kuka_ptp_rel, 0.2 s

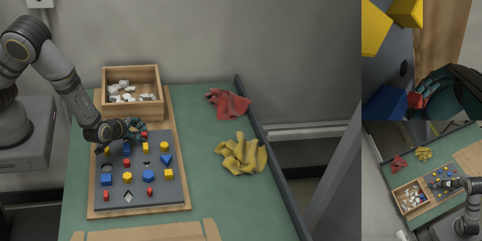R joints 30 33 9 130 -79 -49 -37, 469 3 51, 72 1 -69, 5 100 7, 29, tips 13 19 104, 18 60 105, 3 61 105. Torso joints 505. Base. Camera 421 -851 897, 15 72 -67, 99 -16 5

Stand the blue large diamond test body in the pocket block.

PTP_REL {A1 -0.18, A2 -3.99, A3 0.24, A4 1.23, A5 -2.27, A6 -0.01, A7 3.67}
GRIP(29.5)
